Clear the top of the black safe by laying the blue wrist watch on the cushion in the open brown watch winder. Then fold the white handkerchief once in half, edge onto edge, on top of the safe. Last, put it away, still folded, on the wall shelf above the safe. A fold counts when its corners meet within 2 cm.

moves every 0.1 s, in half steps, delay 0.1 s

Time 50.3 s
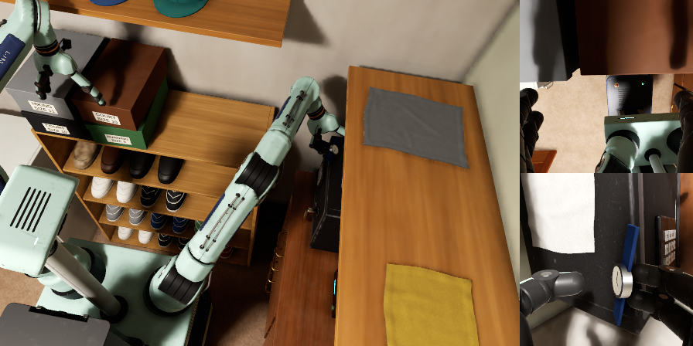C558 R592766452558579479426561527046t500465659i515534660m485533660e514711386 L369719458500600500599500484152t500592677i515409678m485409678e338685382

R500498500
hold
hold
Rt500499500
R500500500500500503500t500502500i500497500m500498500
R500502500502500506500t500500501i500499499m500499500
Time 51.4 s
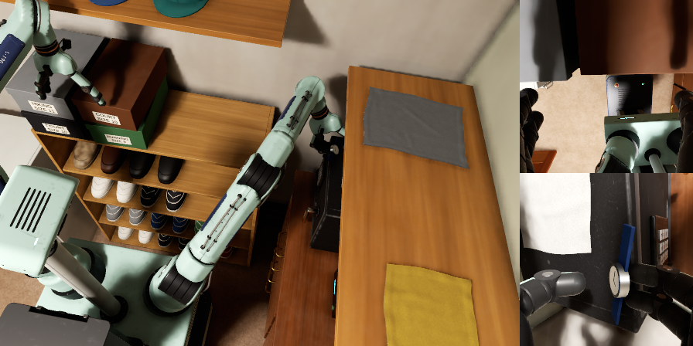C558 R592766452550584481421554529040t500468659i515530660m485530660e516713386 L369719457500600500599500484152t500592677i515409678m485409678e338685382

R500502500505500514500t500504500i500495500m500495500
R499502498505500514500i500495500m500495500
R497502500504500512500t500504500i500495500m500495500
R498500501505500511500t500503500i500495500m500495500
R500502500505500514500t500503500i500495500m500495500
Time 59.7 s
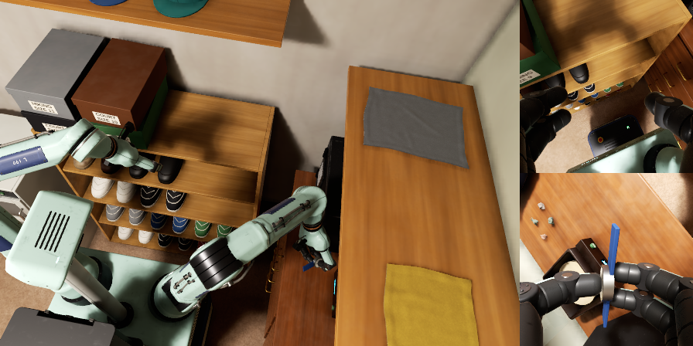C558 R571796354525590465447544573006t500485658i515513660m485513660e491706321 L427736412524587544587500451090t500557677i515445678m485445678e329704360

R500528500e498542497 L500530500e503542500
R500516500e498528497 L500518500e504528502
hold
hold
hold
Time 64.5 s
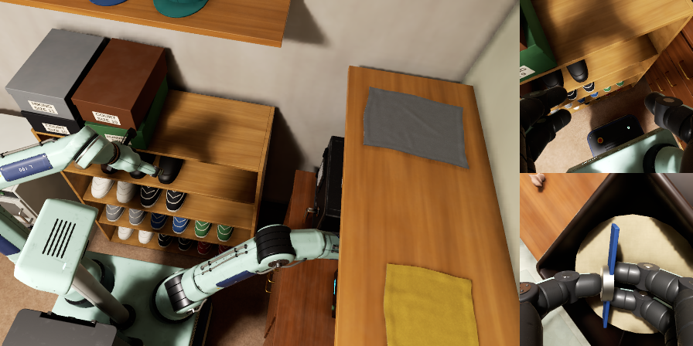C558 R626832333523592468446539575005t500485658i515513660m485513660e528734344 L428741412524587544587500451090t500557677i515445678m485445678e330712361

R498500501505500504500t500503498i500498499m500498499
R498500501506500505500t500499500i500500501m500500499
R498500504506500505500i500501500m500500499
R498500504506500505500m500501500
R497500502506500505500m500500501
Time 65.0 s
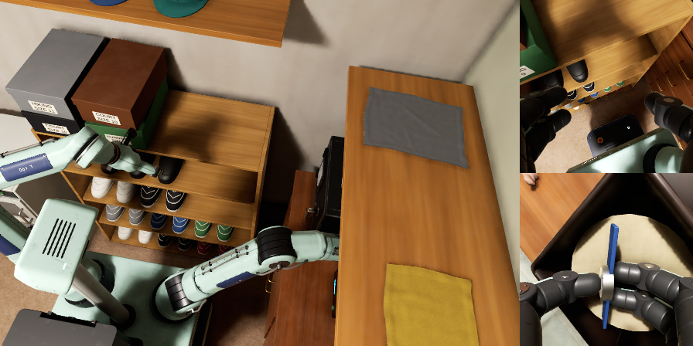C558 R625832334520594472445534576008t500484659i515514661m485514659e529735343 L428741412524587544587500451090t500557677i515445678m485445678e330712361

R498500501508500504500t500499499i500501499m500501500
R498500504508500504500i500502500m500502500
R497500502506500505500t500495500i500506500m500506500
R497502502505500504500t500498500i500502500m500502500
R497502502505500504500t500496500i500504500m500504500
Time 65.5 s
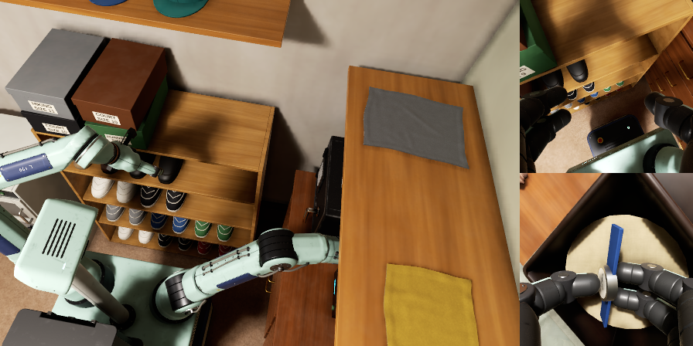C558 R624832335515596478444526578016t500480658i515519660m485518660e530736341 L428741412524587544587500451090t500557677i515445678m485445678e330712361

R497502502506500505500t500499500i500501500m500501500
R498502501506500505500t500496500i500504500m500504500
R500502503508500504500t500499501i500501500m500501500
R498502504508500504500t500496501i500504500m500504500
R497502502505500504500t500494501i500506500m500506500
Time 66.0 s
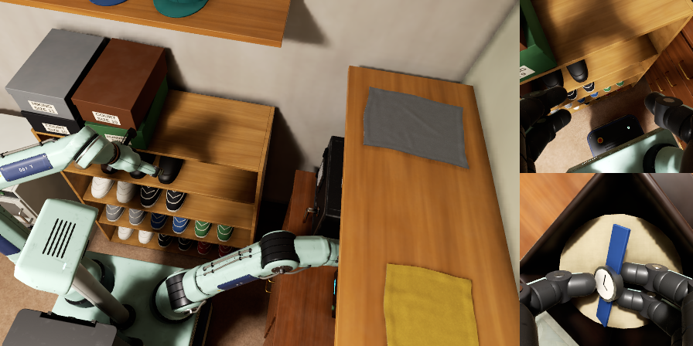C558 R624833336512598484443520580021t500478659i515521660m485521660e531737340 L428741412524587544587500451090t500557677i515445678m485445678e330712361

R498502501502500503500t500490500i500509500m500510500
Rt500491500i500509500m500509500
Ri500507500
Ri500505500m500505500
Ri500504500
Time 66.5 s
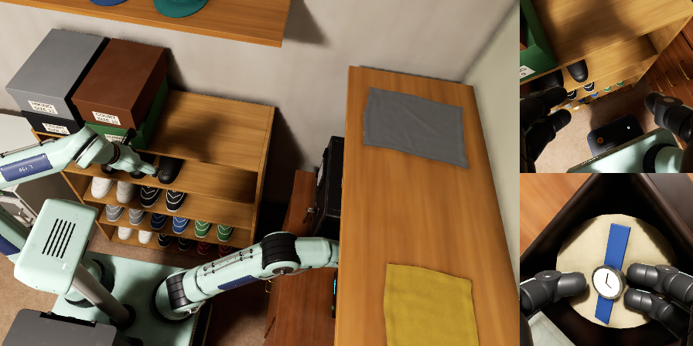C558 R623833336510598486442518580043t500467659i515532660m485531660e532737340 L427741412524587544587500451090t500557677i515445678m485445678e330712361

hold
R500496500m500502500
R500480500i500501500
R499460498t500499500
R497442500500504497500
R494436502504508495500t500498500
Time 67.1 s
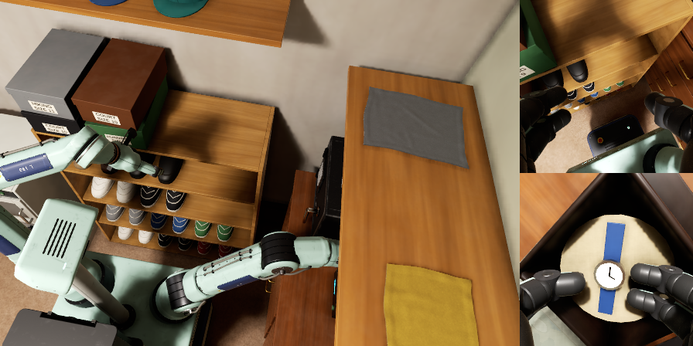C558 R623829336510598486442517580046t500466659i515534660m485534660e531736340 L428741412524587544587500451090t500557677i515445678m485445678e330712361

R488442507507518490500t500498500
R481454511509526486500
R479466515510530483500t500498502i500502502m500502502
R477476517510532483500i500502503m500502503
R477480517511532482500t500498502i500502503m500502503
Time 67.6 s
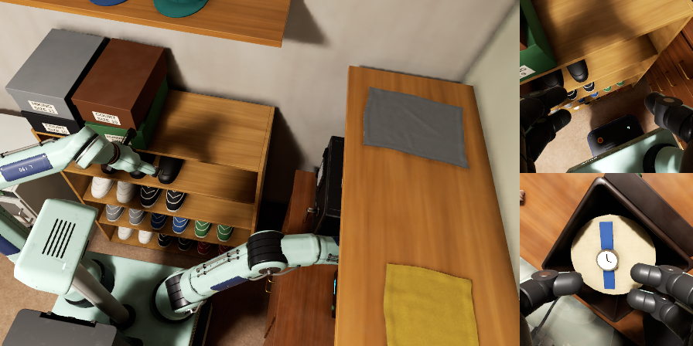C558 R620815339520597490463517591049t500463660i515535661m485535661e519726336 L427741412524587544587500451090t500557677i515445678m485445678e330712361

R477480517511532482500t500499502i500501502m500501502
R477478517510532480500t500499502i500501502m500501502
R477480517510532480500t500499502
R477480517511532482500i500502502m500502502
R477480517511532482500t500499501i500501501m500501501
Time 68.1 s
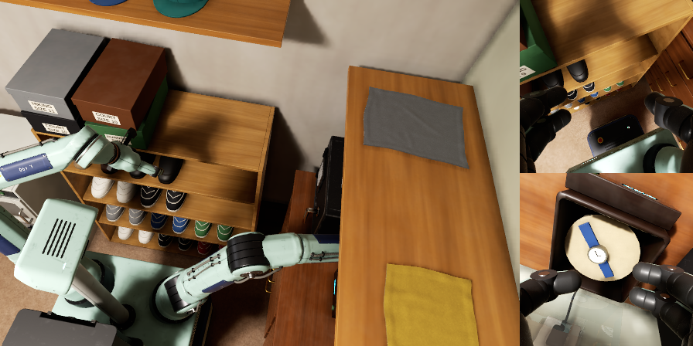C558 R615810343533594491491513599053t500462663i515537664m485537664e508720332 L427741412524587544587500451090t500557677i515445678m485445678e330712361

R476478518511532482500t500498503i500502503m500502503
R474476519511532482500t500499501i500501501m500501501
R471470519509532481500t500497504i500502504m500502504
R467460522509532481500t500500501i500500502m500501502
R457444526509530481500t500496505i500503506m500503506
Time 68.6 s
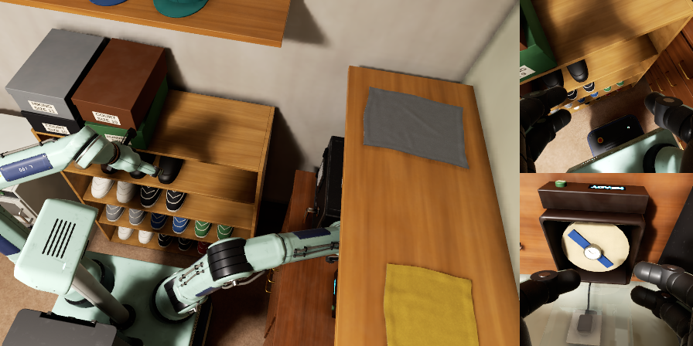C558 R608804347545588489521502598058t500460666i515540667m485540667e497716326 L427741412524587544587500451090t500557677i515445678m485445678e330712361

R448428531507526482500t500499501i500500501m500500501
R444416531504520485500t500496505i500504505m500503505
R443410530501516487500t500500501i500500501m500500501
R443408527499514488500t500498505i500504506m500504506
R443408530499512488500t500500501i500500501m500500501
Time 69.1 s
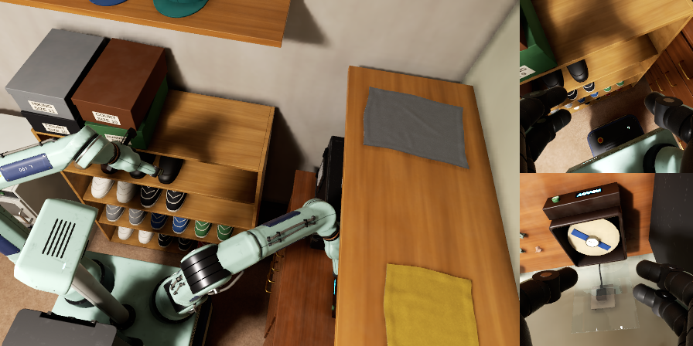C558 R595784355556581482541492591066t500455671i515544673m485543673e484712319 L427741412524587544587500451090t500557677i515445678m485445678e330712361

R443410534500510490500t500496505i500503505m500504505
R446412542500510490500t500499501i500500501m500500501
R455420558497504490500t500496503i500504503m500504503
R464432576495496489500t500499502i500501501m500501501
R476446592494490492500t500495502i500505501m500504501
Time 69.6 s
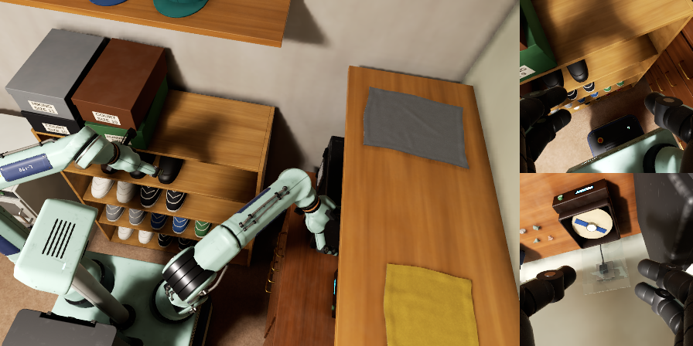C558 R580759367564573477546487588073t500452675i515547677m485547677e476711318 L427741412524587544587500451090t500557677i515445678m485445678e330712361

R485456601492486493500t500499500i500500501m500500501
R487462604492484493500t500497500i500503500m500503500
R489462603492482493500m500502500
R489464597492484493500t500495500i500505500m500505500
R492468588492486493500t500499500i500501500m500501500
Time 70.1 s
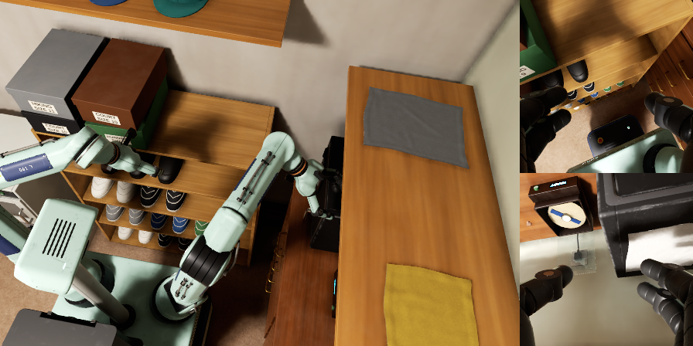C558 R576746393572567482533490594080t500448677i515550678m485550678e488712328 L427741412524587544587500451090t500557677i515445678m485445678e330712360

R494476566494488495500t500496500i500504500m500504500
R495484544498492497500t500494500i500506500m500506500
R498492521499496498500t500490500i500510500m500510500
Rt500491500i500509500m500509500
hold
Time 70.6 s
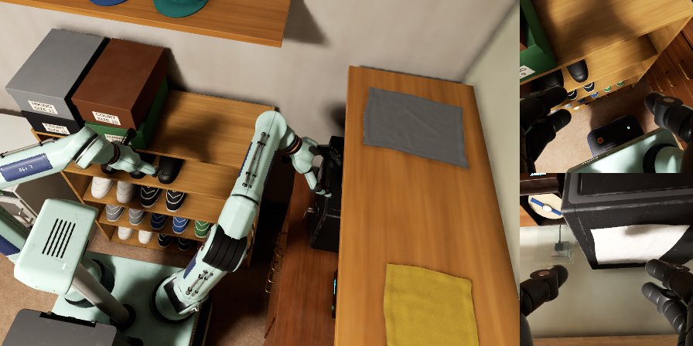C558 R575742406575565485527492596094t500441677i515557678m485557678e495714334 L427741412525587544587500451090t500557677i515445678m485445678e330712360

hold
hold
Rt500495501i500505501m500505501
Rt500486502i500512501m500512501
Rt500481502i500517501m500517501
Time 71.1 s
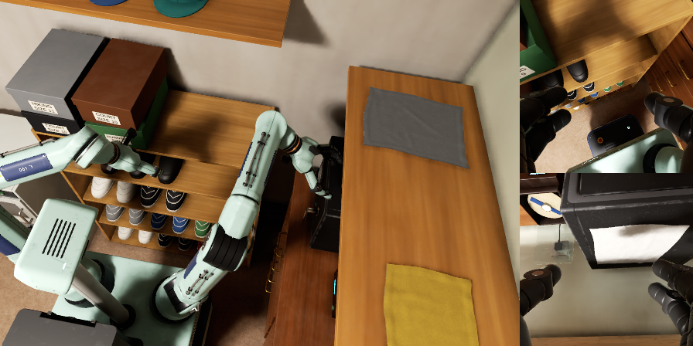C558 R575742406575565485526492596110t500433677i515565679m485565679e495714334 L427741412524587544587500451090t500557677i515445678m485445678e330712361

Rt500481500i500518500m500518500
Rt500486499m500512500
Ri500511499m500511499
Rt500495499
Ri500504499m500504499
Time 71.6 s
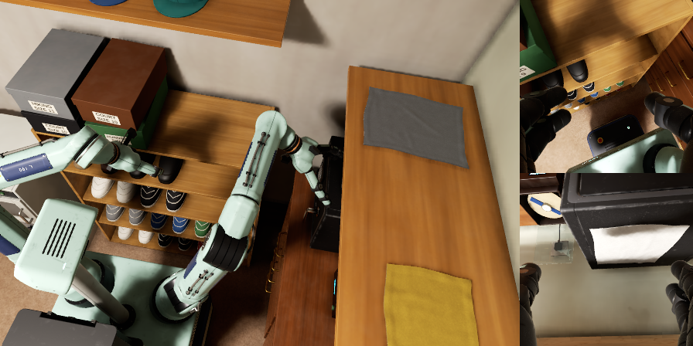C558 R575742406575565485526492596153t500409677i515590678m485590679e495714334 L427741412524587544587500451090t500557677i515445678m485445678e330712361

R501500502499500498500t500501499i500499499m500499499
R515508507500500493500t500502500i500499500m500499500
R532520514498500487500t500505502i500496502m500496502
R555532521496502478500t500501500i500499500m500499500
R571542529494502472500t500503500i500495500m500495500
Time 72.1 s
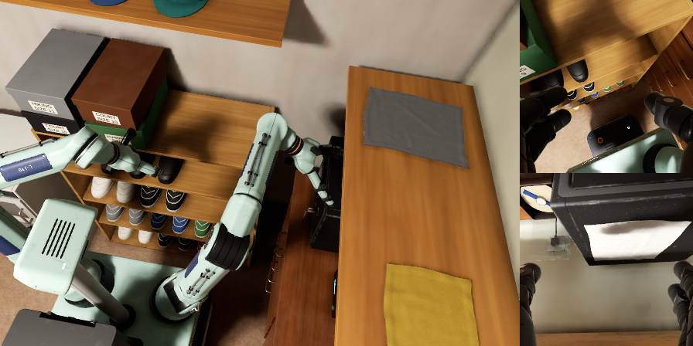C558 R580744408579559484526491596153t500411678i515588679m485588679e496715335 L427741412525587544587500451090t500557677i515445678m485445678e330712361

R582548534494500468500t500505499i500493499m500493499
R584550533494500465500t500509499i500491499m500491499
R574546530495500469500t500510499i500490499m500490499
R562542524496500478500t500509499i500490499m500490499e551530529
R549540516498500487500t500507500i500489500m500490500
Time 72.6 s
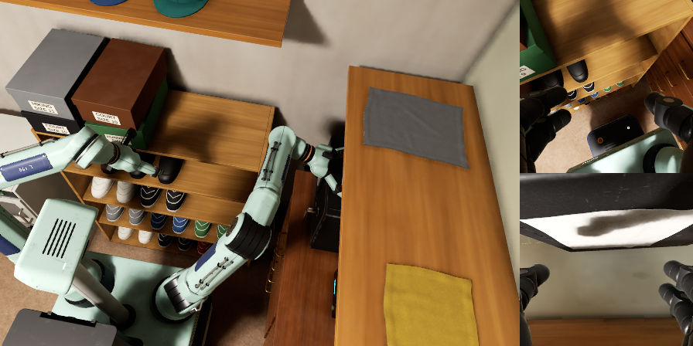C558 R601756416592535480525490596131t500422677i515576678m485576678e509721345 L428741412525587544587500451090t500557677i515445678m485445678e330712360

R540540508500500493500t500506500i500489500m500489500
R530534507499498496500t500506500i500494500m500494500
R521526505t500507500i500495500m500495500
R511514502t500502500
Rt500504501i500492501m500492501
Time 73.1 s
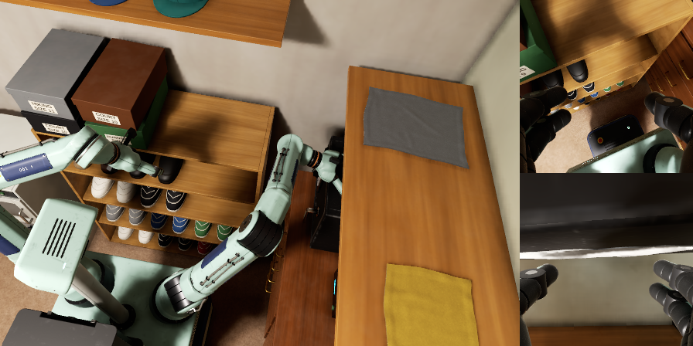C558 R609765418593530480524489596110t500432677i515564678m485564678e517726349 L427741412525587544587500451090t500557677i515445678m485445678e330712360

R500500500t500498500i500499500m500499500
Rt500502500
R500500500t500502500i500501500m500501500
R500504500t500504499i500502500m500501500
R500508500m500501500
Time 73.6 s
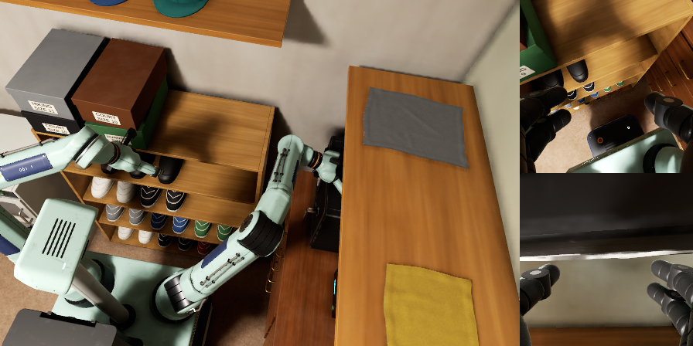C558 R609765418593530480524489596105t500434677i515562678m485562678e517727349 L427741412524587544587500451090t500557677i515445678m485445678e330712361

R500512500
R500512500
R500512500
R500514500
R500500500
